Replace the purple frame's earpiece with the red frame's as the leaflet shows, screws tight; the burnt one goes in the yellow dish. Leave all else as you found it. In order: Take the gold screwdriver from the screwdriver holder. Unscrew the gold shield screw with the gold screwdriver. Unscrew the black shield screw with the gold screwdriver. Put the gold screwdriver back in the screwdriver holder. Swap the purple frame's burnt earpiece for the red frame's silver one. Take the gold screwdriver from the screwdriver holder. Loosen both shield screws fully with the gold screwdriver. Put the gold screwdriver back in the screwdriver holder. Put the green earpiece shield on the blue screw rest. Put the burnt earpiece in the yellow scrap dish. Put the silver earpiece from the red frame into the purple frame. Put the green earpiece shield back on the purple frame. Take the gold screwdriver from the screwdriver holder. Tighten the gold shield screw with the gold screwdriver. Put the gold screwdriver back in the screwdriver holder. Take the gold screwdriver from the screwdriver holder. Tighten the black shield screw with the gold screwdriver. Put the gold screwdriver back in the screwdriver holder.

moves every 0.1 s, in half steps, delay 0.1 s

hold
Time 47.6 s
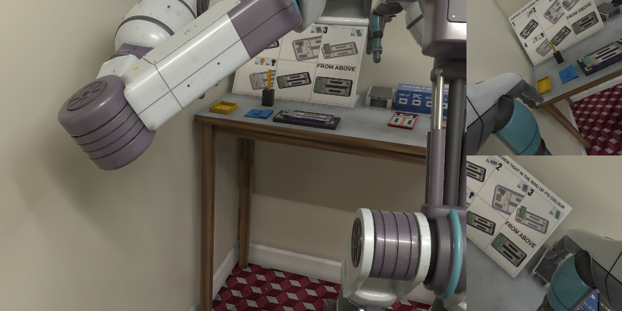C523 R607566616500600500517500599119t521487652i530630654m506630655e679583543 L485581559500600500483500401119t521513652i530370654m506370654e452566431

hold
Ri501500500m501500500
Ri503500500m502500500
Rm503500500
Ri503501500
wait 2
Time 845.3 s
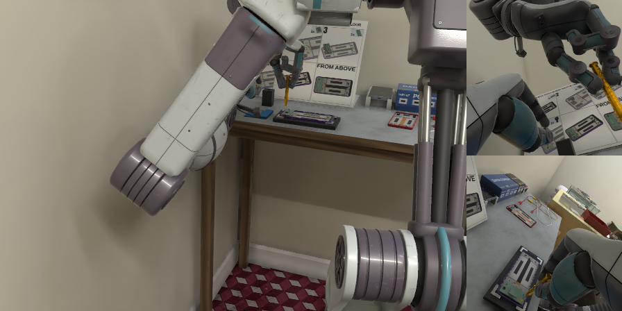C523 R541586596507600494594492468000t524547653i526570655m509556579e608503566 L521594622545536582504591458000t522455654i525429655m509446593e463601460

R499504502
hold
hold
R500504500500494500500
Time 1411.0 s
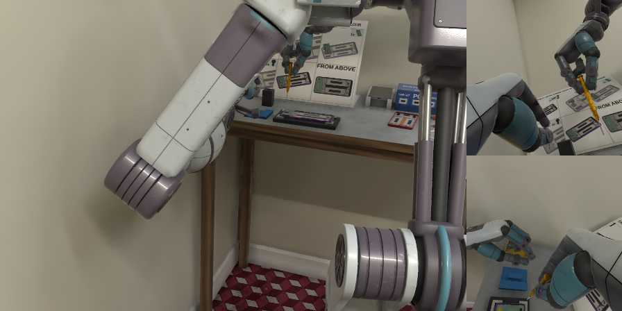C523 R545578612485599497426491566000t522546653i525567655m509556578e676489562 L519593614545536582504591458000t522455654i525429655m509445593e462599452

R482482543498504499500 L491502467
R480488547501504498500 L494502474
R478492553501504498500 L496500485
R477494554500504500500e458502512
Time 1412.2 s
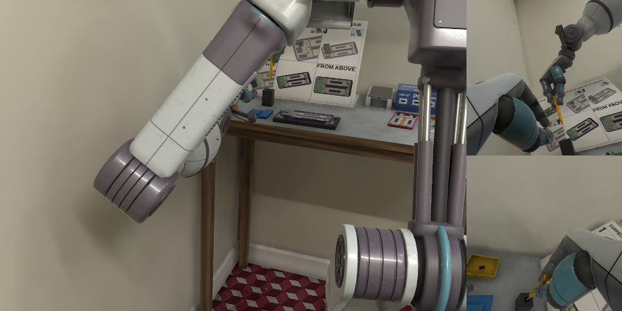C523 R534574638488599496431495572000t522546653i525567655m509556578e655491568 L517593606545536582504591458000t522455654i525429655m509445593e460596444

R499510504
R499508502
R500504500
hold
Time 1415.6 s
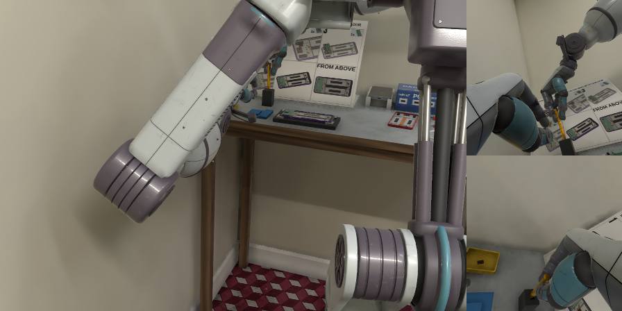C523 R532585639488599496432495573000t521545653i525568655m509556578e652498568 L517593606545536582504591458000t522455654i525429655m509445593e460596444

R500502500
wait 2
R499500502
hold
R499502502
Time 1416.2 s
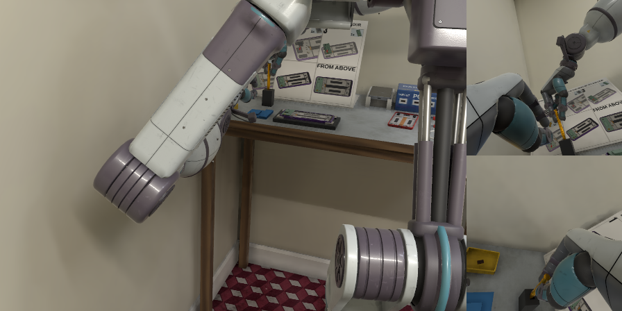C523 R532585639488599496432495573000t521545653i525568655m509556578e652498569 L517593606545536582504591458000t522455654i525429655m509445593e460596444

hold
R500504500
R500506500
R500508500t503510497i502491497e497496500
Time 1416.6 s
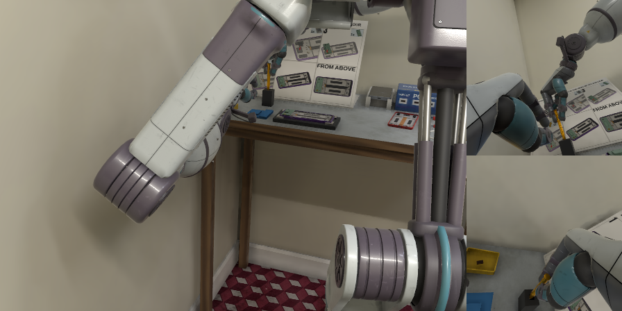C523 R532585640488599496432495573000t521545653i525568655m509556578e652498569 L517593606545536582504591458000t522455654i525429655m509445593e460596444

R500510500t503512497i502489497
Rt503513496i502487496
R500510500t503514495i502484494
Rt502515495i503481493
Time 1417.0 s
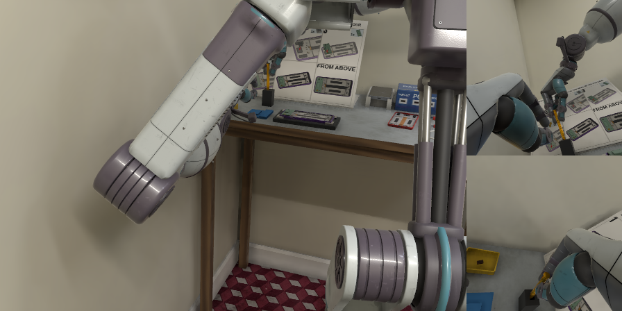C523 R532586639488599496432495573000t523547653i524569656m509556578e651498569 L517593606545536582504591458000t522455654i525429655m509445593e460597444

Rt502516494i504480492
hold
hold
R500506500t501512496i501484494
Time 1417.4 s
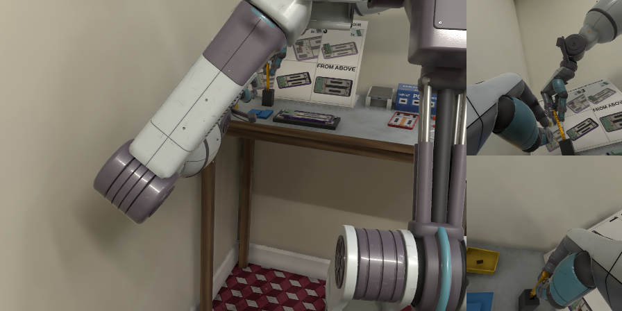C523 R532586640488599496432495573000t523548652i527568656m509556578e651498569 L517593606545536582504591458000t522455654i525429655m509445593e460597444

R500504500t501508498i500489496
Rt500503499i500496499
Rt501500500i501500500
Ri501501500
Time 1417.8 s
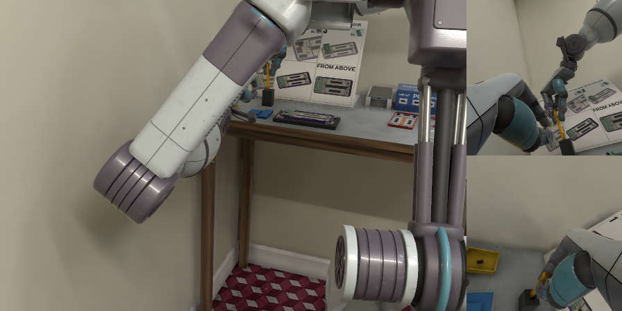C523 R532586639488599496432495573000t523546653i526569656m509556578e651498569 L517593606545536582504591458000t522455654i525429655m509445593e460597444

Rt501500500
Rt500499500i500501500
Rt500497500i500502500
Rt499492500i499508499m500499504
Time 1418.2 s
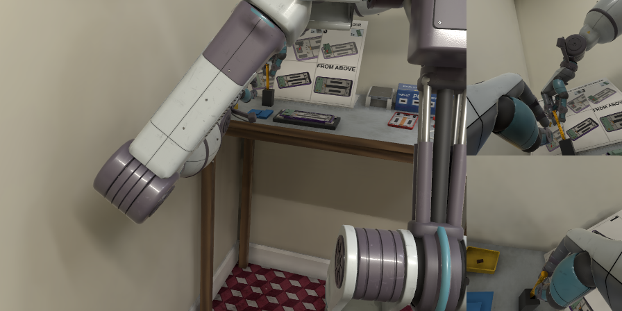C523 R532586640488599496432495573000t523545653i526571656m509556578e651498569 L517593606545536582504591458000t522455654i525429655m509445593e460597444

Rt499489500i498510499m500498508
Rt499492500m500498509
Rt499497500i498504500m500499509
Rm500501506
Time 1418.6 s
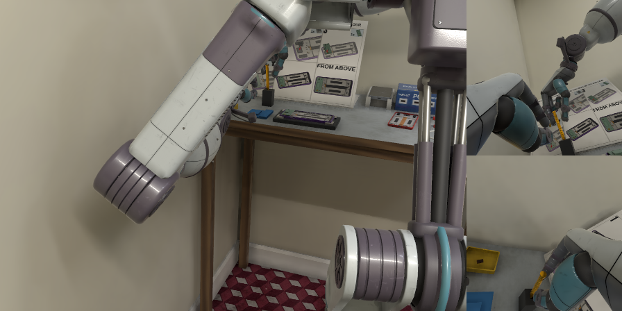C523 R532586640488599496432495573011t522535653i524580655m509554587e651498569 L517593606545536582504591458000t522455654i525429655m509445593e460597444

Rm500500503
Rm500501502
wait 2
R498500499502500497500t500497501i499503500
R498500499506500495500
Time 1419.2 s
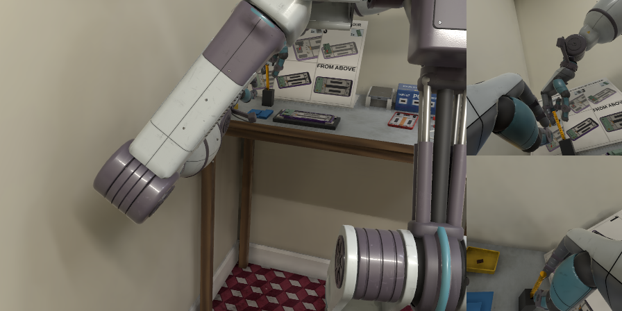C523 R532586640488599496432495573012t522536653i523581655m509555592e651498569 L517593606545536582504591458000t522455654i525429655m509445593e460597444

R497500498509500491500t500496500i499504500
R496500495511502488500
R495500494512502486500
R493502495512500486500t500501500i500499500
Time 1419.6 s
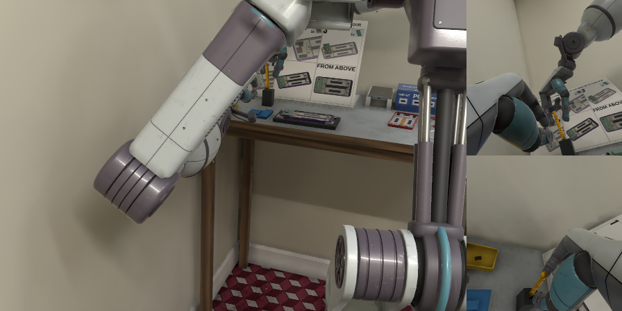C523 R532586639494600502432495573018t521532653i522585655m509555592e648494569 L517593606545536582504591458000t522455654i525429655m509445593e460597444

R492500494511500488500t500501500
R493500495508500489500t500502500i500497500e486498500
R495500497506500492500t500502500e494512501
R495502497503500495500t500506499i501494499m500500497e499516502
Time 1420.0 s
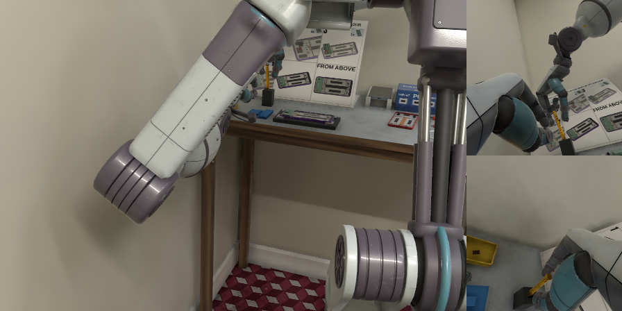C523 R530586638504599510431495572016t521533653i523583655m509555592e644491569 L517593606545536582504591458000t522455654i525429655m509445593e460596444

Rt500499500i500499500m500500501
Rt500500501
hold
Ri500499500
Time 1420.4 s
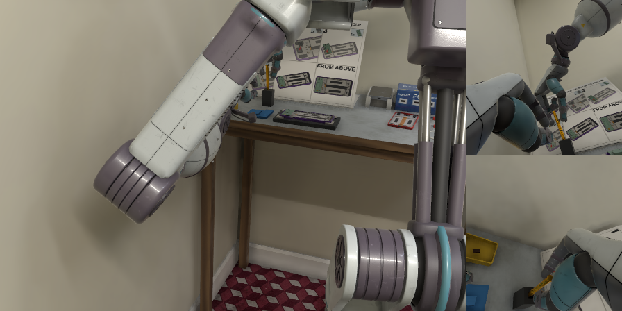C523 R530586638505599511431496572014t521534653i523581655m509555593e644493569 L517593606545536582504591458000t522455654i525429655m509445593e460597444

Rt500501500i500499500e504510501
Re509518501
hold
hold
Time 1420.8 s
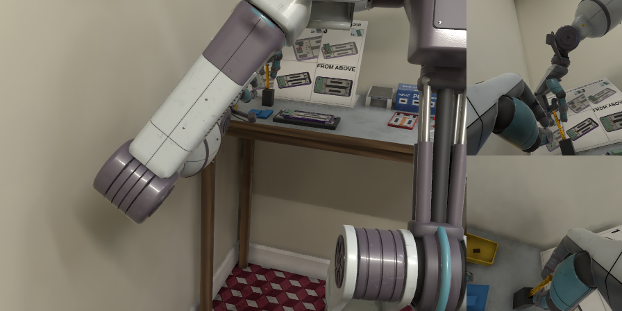C523 R530587638506599511431496572013t521534654i523581655m509555593e644495569 L517593606545536582504591458000t522455654i525429655m509445593e460597444

hold
hold
Rt500503500i500498500
Rt500506500i501494500
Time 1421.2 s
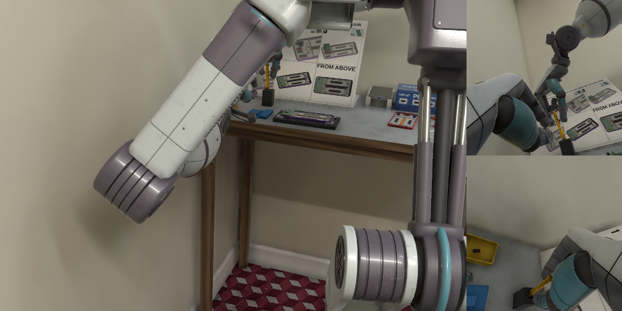C523 R530586638505599511431496572013t521535654i523581655m509555593e645495569 L517593606545536582504591458000t522455654i525429655m509445593e460597444

Rt500506500
Rt500506500i501494500
Rt500506500i501494500
Rt500506500i501495500
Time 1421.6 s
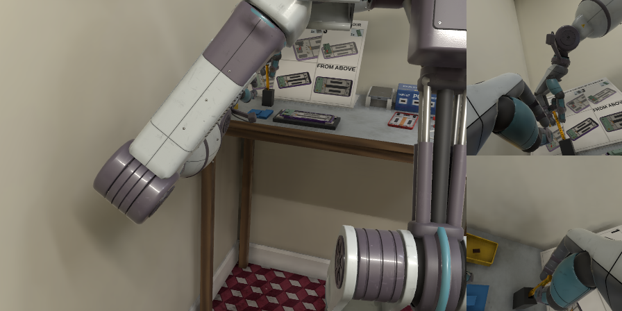C523 R530586638505599511431496572001t522543654i524573655m509555593e645495569 L517593606545536582504591458000t522455654i525429655m509445593e460597444

Rt500506500i501494500
Rt500503499i500497499m500500499
Rt500506497i500494497m500500497
R500502500i501494497m500499496
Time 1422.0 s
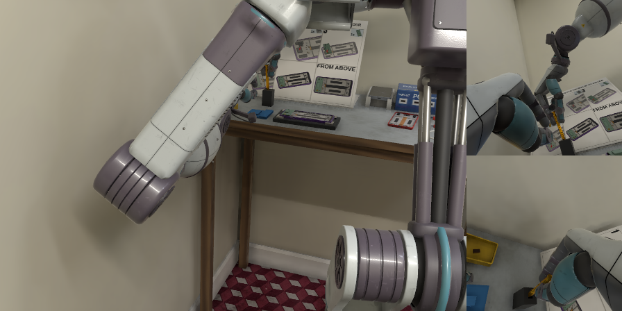C523 R530586638505599511431496572000t521544654i524571656m509555593e645495569 L517593606545536582504591458000t522455654i525429655m509445593e460597444

Rt501508498i501492498m500499496
Rm500500496
Rm500500496
hold
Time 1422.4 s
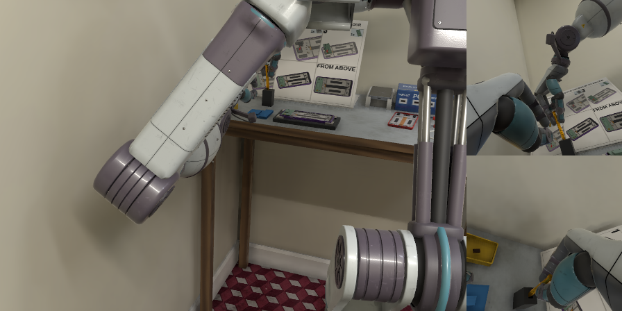C523 R530587638505599511431496572000t521545654i524570655m509554587e645495569 L517593606545536582504591458000t522455654i525429655m509445593e460597444

Ri501493498m500500496
Rt502509497i501492497m500500496
Rt502513496i502488496
Rt502515495i502486495m500501497
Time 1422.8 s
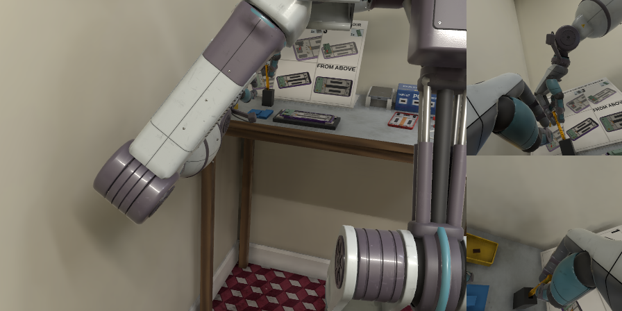C523 R530587638505599511431496572000t521545653i524570655m509554583e645495569 L517593606545536582504591458000t522455654i525429655m509445593e460597444

Rt503515495
Rm500501498
Rt504514496m500501498
hold
Rt505516495i503484495
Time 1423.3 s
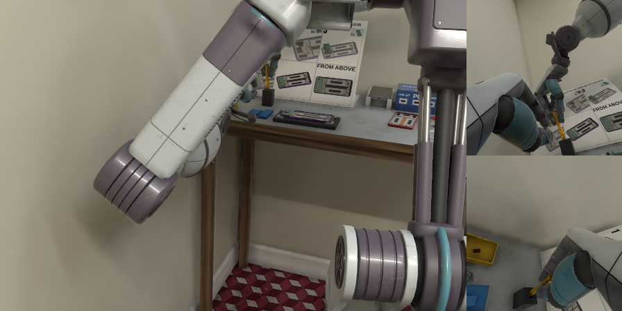C523 R530587638505599511431496572000t520546653i524569655m509556579e645495569 L517593606545536582504591458000t522455654i525429655m509445593e460597444

R500498500t505519493i503482493
R500496500t505520493i503481493
R500492500
R500488500
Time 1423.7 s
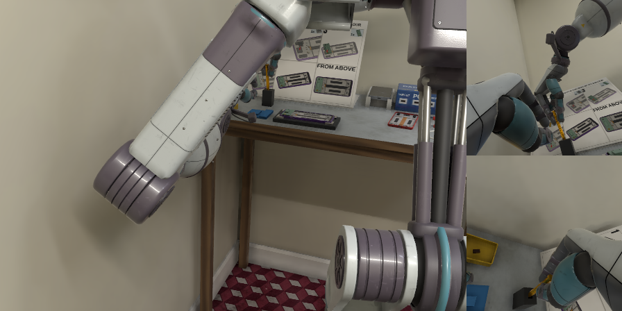C523 R530586638505599511431496572000t520546653i524569655m509556579e645495569 L517593606545536582504591458000t522455654i525429655m509445593e460597444

R498484499
R498480499
R498476499
R497472498
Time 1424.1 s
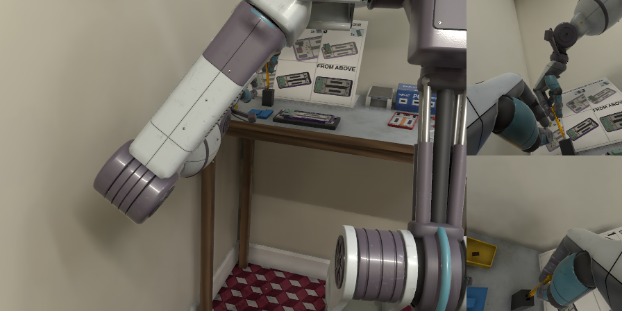C523 R530582638505599511431496572000t520546653i524569655m509556579e645493569 L517593606545536582504591458000t522455654i525429655m509445593e460597444

R497472498
R497472498
R498474499
R500476497
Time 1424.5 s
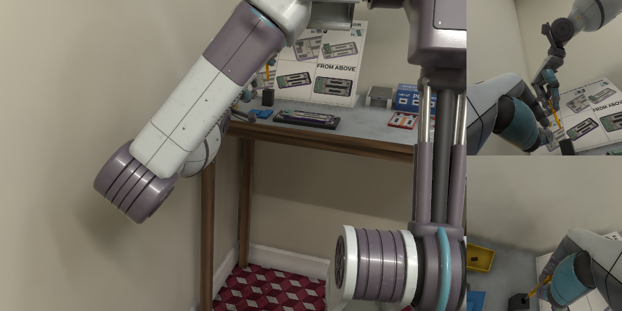C523 R529576637505599511431495572000t520546653i524569655m509556579e645489569 L517593606545536582504591458000t522455654i525429655m509445593e460597444

R501484498
R501490498499498502500
R505492496498498503500
R510494490497498505500
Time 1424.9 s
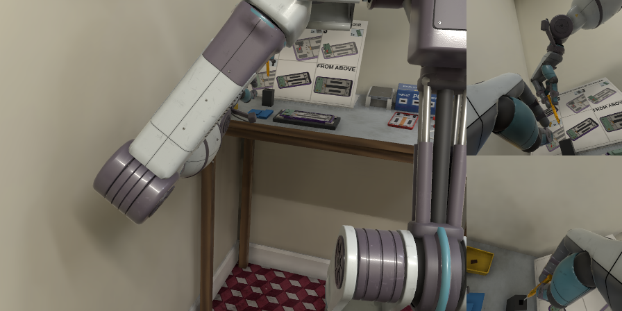C523 R529573637505599511431495572000t520546653i524569655m509556579e646487568 L517593606545536582504591458000t522455654i525429655m509445593e460597444

R517498480497496505500
R521502470494496505500
R529502459494496505500t506520493i503482493
R532502451495496507500 L500500503
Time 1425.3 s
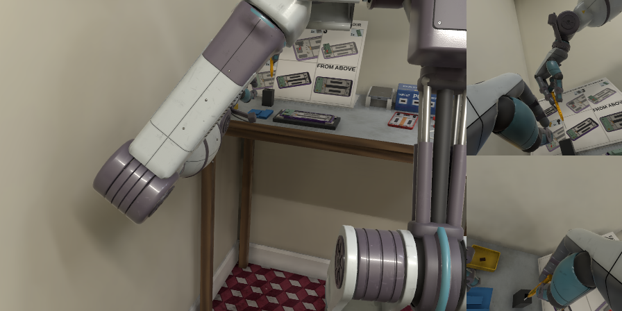C523 R533573632501600508429495570000t520546653i524569655m509556579e652487568 L517593606545536582504591458000t522455654i525429655m509445593e460597444

R537502448495496507500 L503500509
R535506446494496505500 L506500516
R532512447494496505500 L507500522
R528516446495496504500 L506500526
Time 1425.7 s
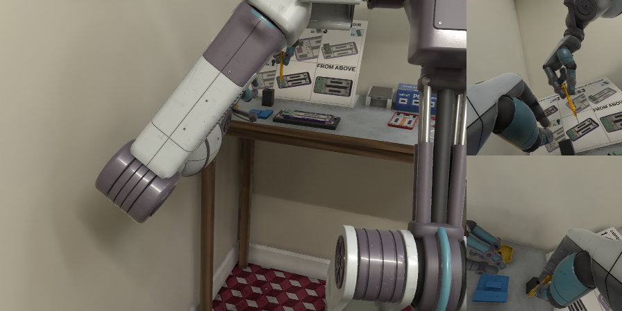C523 R540573620496600505427493568000t521546653i524569655m509556579e665488565 L518593609545536582504591458000t522455654i525429655m509445593e460597446

R524518451497494500500 L508500530
R519518459 L510500531
R514518473498496499500e516502494 L507500532
R510516482498496499500 L507500532
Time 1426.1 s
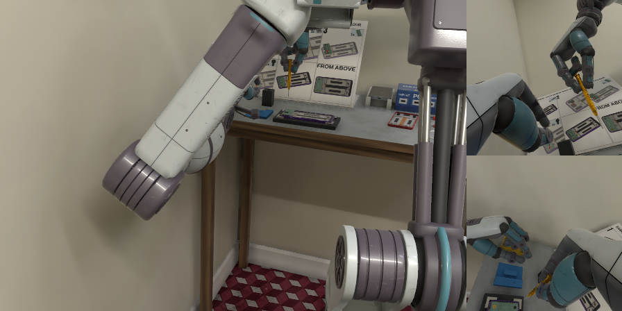C523 R545577610495600504425494566000t521546653i524569655m509556579e673490563 L520593615545536582504591458000t522455654i525429655m509445593e461600452

R503516492500496500500 L509500533
R501522496499496502500 L510502534
R500520500499496502500 L510500531
R502518501500496500500 L508500530
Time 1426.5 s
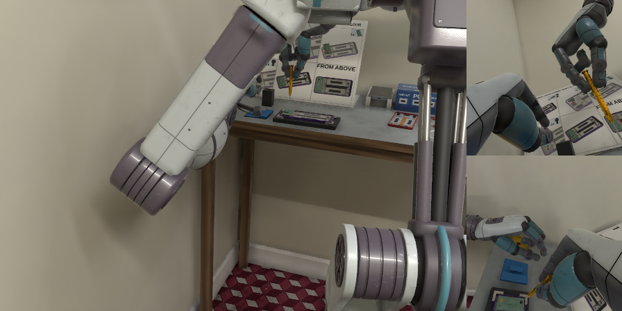C523 R546581609494600503423493564000t521546653i524569655m509556579e675492563 L522593622545536582504591458000t522455654i525429655m509445593e463601459

R500514500 L508500527
R499508502500498500500 L508498527
R500508500 L508500523
R502508501500498500500 L506498519
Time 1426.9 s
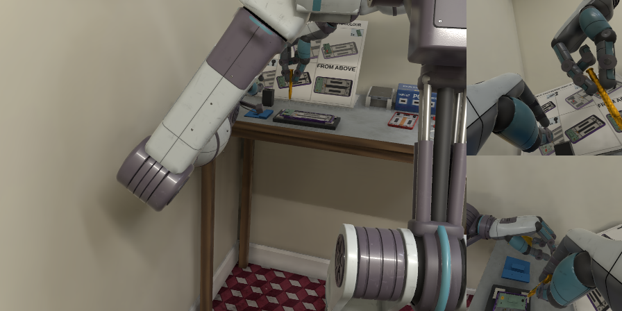C523 R546584609494600503422494562000t521546653i524569655m509556579e674493563 L523593629545536582504591458000t522455654i525429655m509445593e465602466

R502506501
Rt507520493
hold
hold
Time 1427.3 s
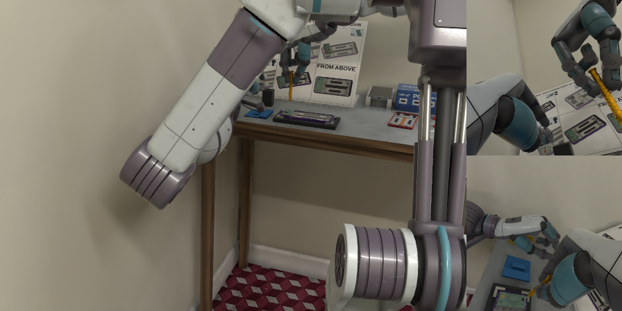C523 R546585609494600503422494562000t521546653i524569655m509556579e674494563 L524593630545536582504591458000t522455654i525429655m509445593e465603468

hold
R500500500502500501500
hold
R501502498502500501500
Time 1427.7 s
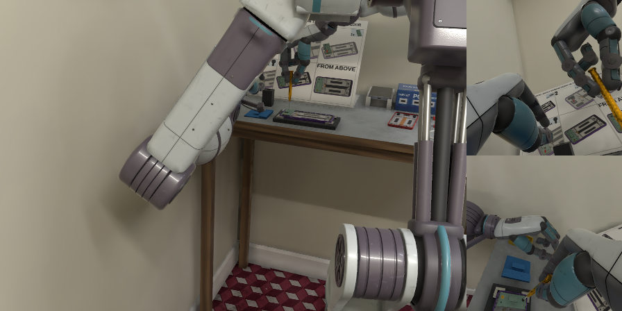C523 R546585609494600504422493562000t522546653i524569655m509556579e675494563 L524593630545536582504591458000t522455654i525429655m509445593e465603468

L500500500
R500504500502500501500
hold
R500504500
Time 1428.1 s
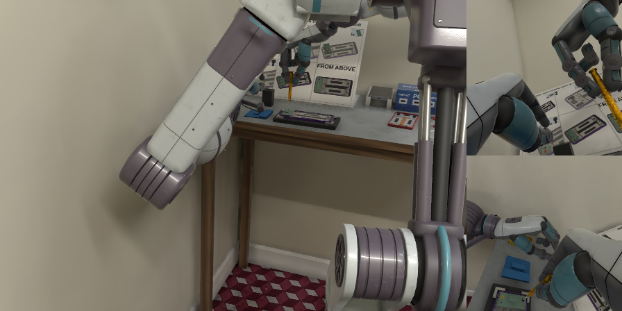C523 R546586609493600505422492562000t522546653i524569655m509556579e675495563 L524593630545536582504591458000t522455654i525429655m509445593e465603468

hold
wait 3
R500502500
hold
R500504500
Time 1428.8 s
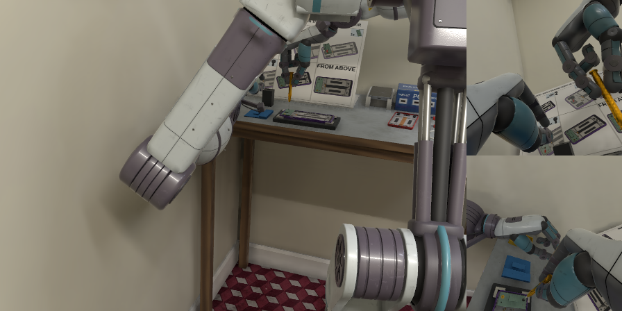C523 R546586609493600505422492562000t522546653i524569655m509556579e675496563 L524593630545536582504591458000t522455654i525429655m509445593e465603468

R500504500
R501504498
hold
hold
hold
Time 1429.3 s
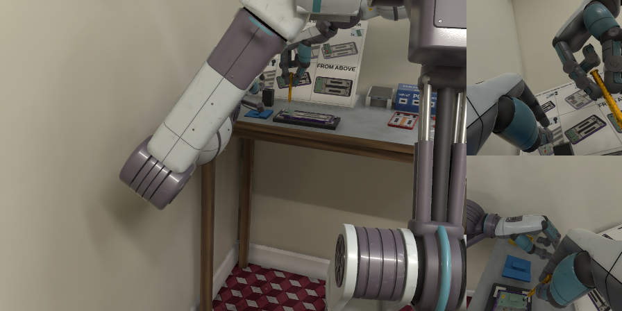C523 R546586609493600505422491562000t522546653i524569655m509556579e676496563 L524593630545536582504591458000t522455654i525429655m509445593e465603468

R500504500500504500500
R500504500501508498500
R500506497501512498500
R498506496500514500500
R500504497500518500500
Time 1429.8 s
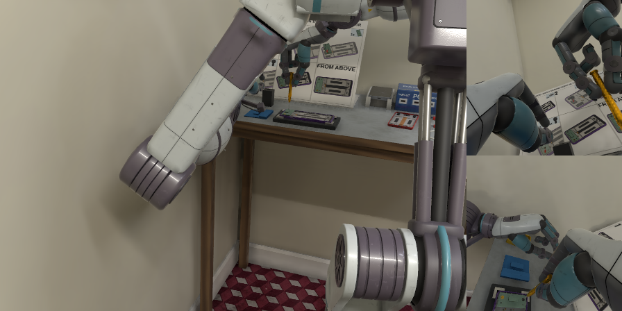C523 R546586609494600506425491566000t522546653i524569655m509556579e675498563 L524593630545536582504591458000t522455654i525429655m509445593e465603468

R500504500501520498500e492510504
R500506500501520498500
R498506499500520500500
R498504499500520500500
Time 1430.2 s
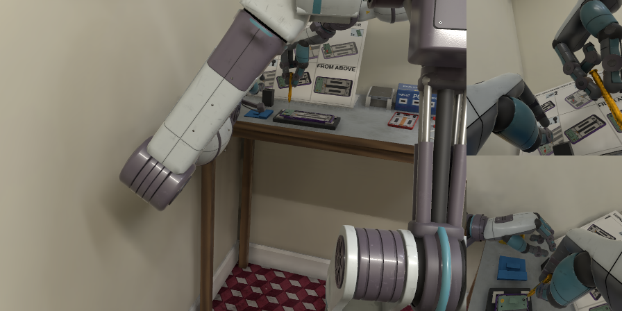C523 R546586609495600507435491575000t521546653i524569655m509556579e675500564 L524593630545536582504591458000t522455654i525429655m509445593e465603468

R499506502500522500500
R499506502501522498500
R498504499500520497500
R497504498498520499500
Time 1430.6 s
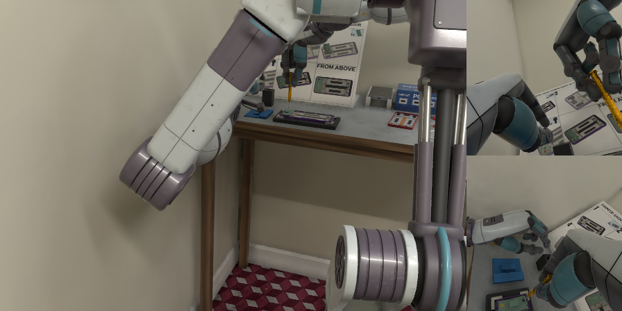C523 R546586609496600508447491584000t522546653i524569655m509556579e673503564 L524593630545536582504591458000t522455654i525429655m509445593e465603468

R498506499500522500500
R501504498501522498500
R501504498501520498500
R498504499500520500500
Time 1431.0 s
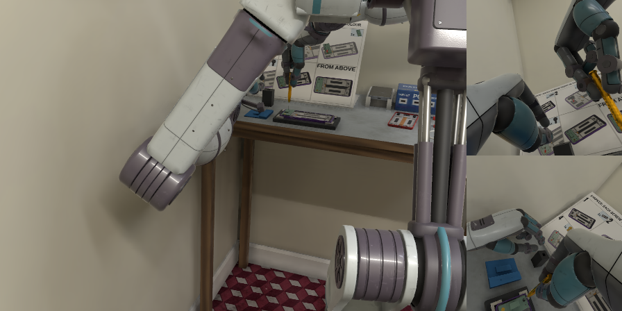C523 R546586609497600508461492592000t522546653i524569655m509556579e669504565 L524593630545536582504591458000t522455654i525429655m509445593e465603468

R498504499500520500500
R498504499500520497500
R498504499500520497500
R498506499500522500500
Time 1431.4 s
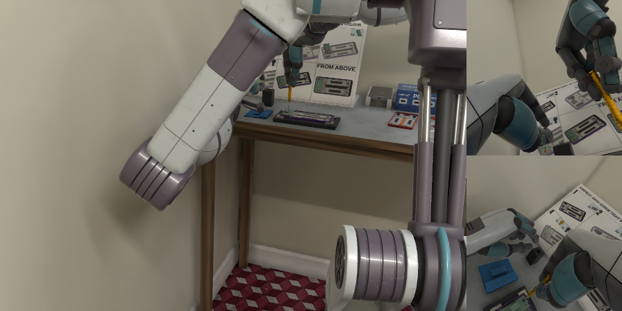C523 R546586609498600508475492596000t522546653i524569655m509556579e666506566 L524593630545536582504591458000t522455654i525429655m509445593e465603468

R498506499500522500500
R500506500501520498500
R500506500501520498500
R500504500498520499500
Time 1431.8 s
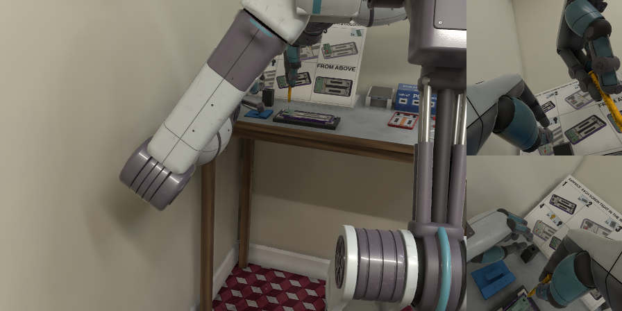C523 R546586609500600509490491599000t522546653i524569655m509556579e661507567 L524593630545536582504591458000t522455654i525429655m509445593e465603468

R500506500498518499500
R500506500500512500500
R498506499501508498500
hold
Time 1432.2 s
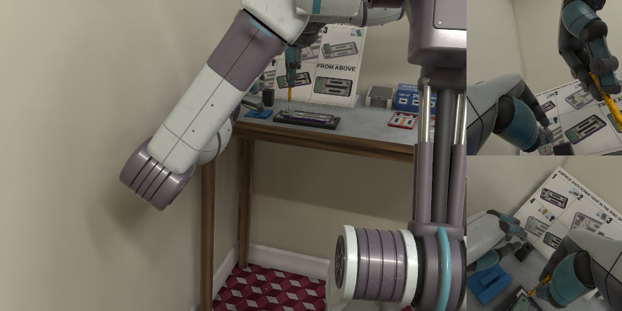C523 R546586609500600508502492600000t522546653i524569655m509556579e658508568 L524593630545536582504591458000t522455654i525429655m509445593e465603468

R501506498498502499500
hold
hold
R500500500
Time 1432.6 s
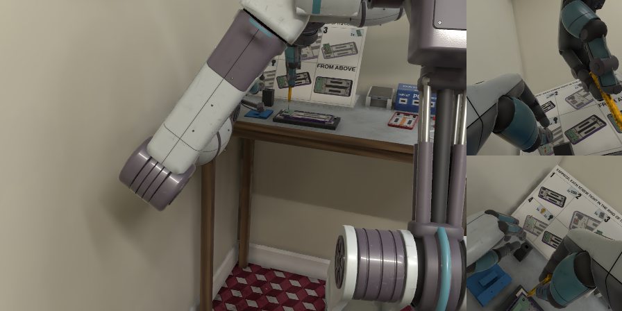C523 R546586609501600508504492600000t522546653i524569655m509556579e657508568 L524593630545536582504591458000t522455654i525429655m509445593e465603468

R500496500
R499494502500494500500
R499494502501486498500
R500496500503476500500
